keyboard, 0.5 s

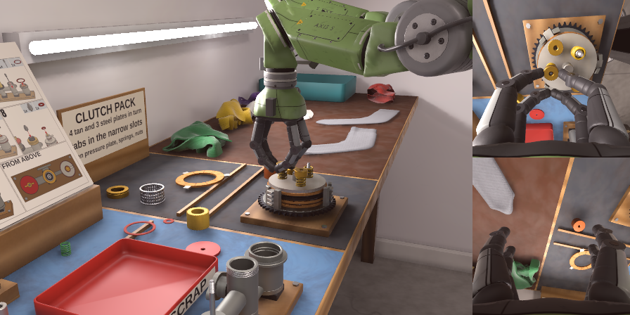R 107 250 1184, -1 100 0, -14 0 -99, 126, tips 18 -74 147, 18 74 147, -18 74 147, -18 -74 147. L 78 288 887, 0 100 0, 88 0 -47, 19, tips 18 17 146, 18 -18 146, -18 -6 143, -18 6 143. Base. Camera 391, 0 29 96, 100 1 0

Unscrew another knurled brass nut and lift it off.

L> a9 w15 e58 z7 thumb 0 4 0 index 0 -4 0 middle 0 -3 1 ring 0 3 1
